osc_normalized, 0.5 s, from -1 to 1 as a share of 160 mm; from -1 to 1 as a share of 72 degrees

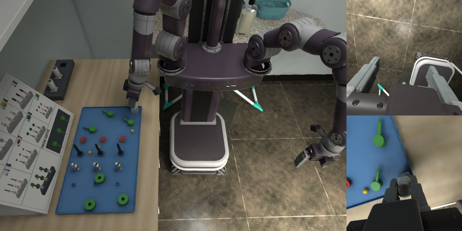R 214 -358 868, -4 -25 -97, -99 13 0, 25. L 450 371 777, 0 0 -100, 0 -100 0, 94. Base. Camera 839 -182 1633, -59 0 -81, -1 100 1

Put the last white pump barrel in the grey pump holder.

[0.002, -0.001, 0.055, 0.000, 0.000, 0.000, 0.60, 0.000, 0.000, 0.000, 0.000, 0.000, 0.000, -1.00, 0.000, 0.000, 0.000]
